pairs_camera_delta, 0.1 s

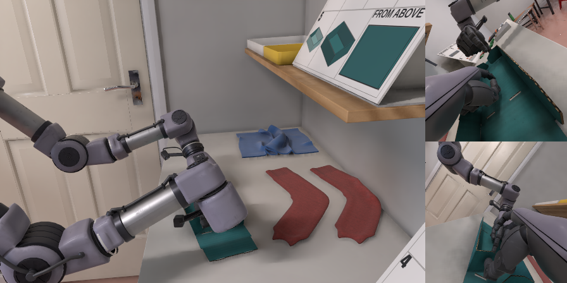R -31 161 819, -6 61 79, -22 -78 59, 42, tips 15 8 118, 24 85 120, 5 44 74, -11 40 66, -27 37 60. L -14 170 958, 28 93 23, -29 -14 95, 0, tips 32 -78 95, 27 -115 119, 5 -40 64, -11 -37 58, -27 -36 55. Base. Camera 490, -6 -93 -35

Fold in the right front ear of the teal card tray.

R: position x=-15 y=-4 z=+24 rotation rx=+0.0 ry=+0.1 rz=+0.0 grip=-1 thumb thumb_x=+0 thumb_y=+1 thumb_z=-1 index index_x=+0 index_y=+0 index_z=+0 middle middle_x=+0 middle_y=+0 middle_z=+1 ring ring_x=+0 ring_y=+0 ring_z=+0 little little_x=+0 little_y=-1 little_z=+1 | L: position x=-5 y=+16 z=+11 rotation rx=+4.3 ry=-1.7 rz=+1.1 thumb thumb_x=+0 thumb_y=+0 thumb_z=+0 index index_x=-4 index_y=+35 index_z=+7 middle middle_x=+0 middle_y=+0 middle_z=+0 ring ring_x=+0 ring_y=+0 ring_z=+0 little little_x=+0 little_y=+0 little_z=+0 | base forward=+0 left=+0 turn_left=+0.0
